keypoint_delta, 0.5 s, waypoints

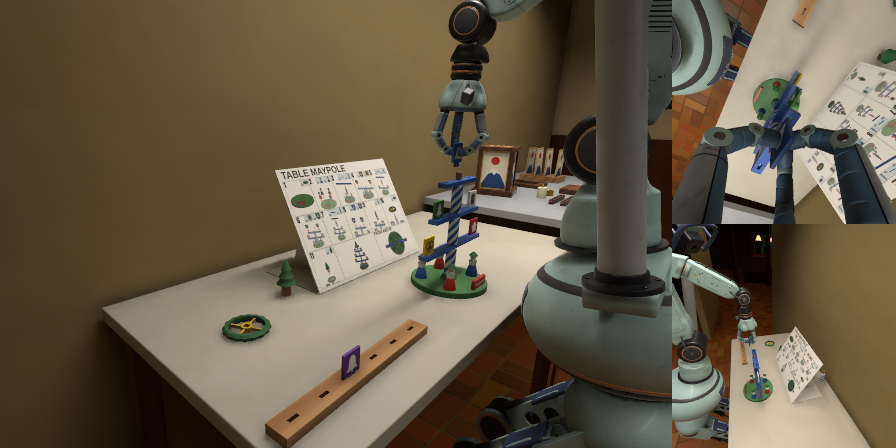R 252 79 857, -3 100 1, -75 -3 66, 3, tips 0 -12 133, 7 5 133, -6 5 132. Base. Camera 393, 1 26 96, 100 -2 0

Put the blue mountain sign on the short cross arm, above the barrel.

R561507593497500507504500502t500505497i497495497m504496496
